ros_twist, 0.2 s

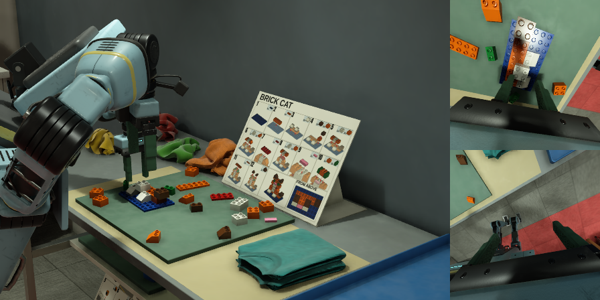R 317 -294 1139, 0 0 -100, 0 -100 0, 110. L 459 283 883, 0 0 -100, -96 -27 0, 44. Base. Camera -59 -1663 1613, 36 88 -31, 92 -38 -1

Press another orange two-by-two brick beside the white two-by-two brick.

right_twist: {linear: {x: 0.000, y: 0.000, z: 0.000}, angular: {x: 0.00, y: 0.00, z: 0.00}}
right_gripper: {position: 0.110}
left_twist: {linear: {x: -0.166, y: 0.090, z: 0.013}, angular: {x: 0.01, y: -0.01, z: 0.97}}
left_gripper: {position: 0.044}
cmd_vel: {linear: {x: 0.000, y: 0.000}, angular: {z: 0.00}}
